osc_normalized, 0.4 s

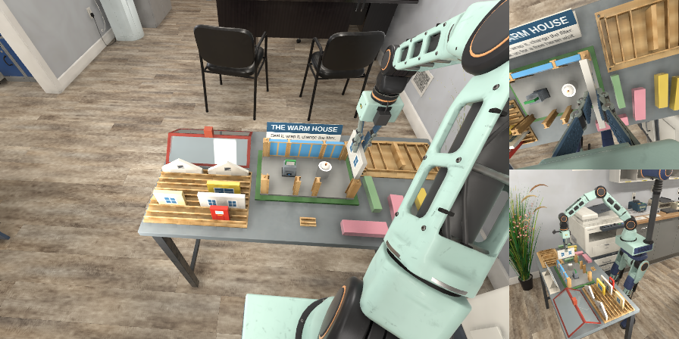R 568 -155 169, 0 0 -100, 1 -100 0, 13. Base. Camera -4 141 730, 63 5 -78, 7 -100 0

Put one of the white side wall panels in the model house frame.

[0.002, -0.001, -0.026, 0.000, 0.000, 0.000, 0.90, 0.000, 0.000, 0.000]
